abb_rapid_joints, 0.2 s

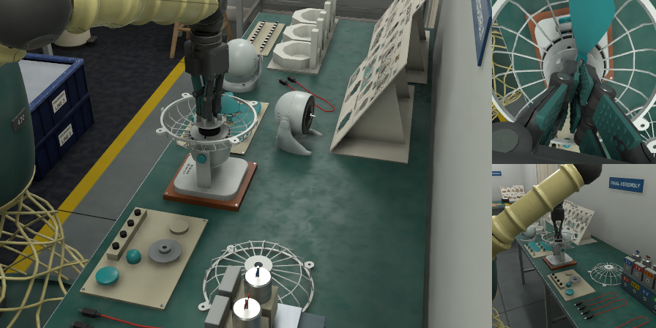R joints 128 20 64 111 121 69 20, 605 73 201, 0 0 -100, 84 -54 -1, 4. Torso joints 530. Base. Camera 858 -1042 844, -13 81 -57, 99 15 -1
MoveAbsJ [127.5,19.7,64.4,111.1,121.1,69.3,19.9], vmax, fine, tool0;
g_MoveTo 4.2;
Set_torso [530.0];
Set_base [0.0,0.0,0.0];

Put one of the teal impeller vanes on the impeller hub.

MoveAbsJ [128.1,19.8,64.9,110.8,121.8,70.0,19.6], vmax, fine, tool0;
g_MoveTo 8.3;
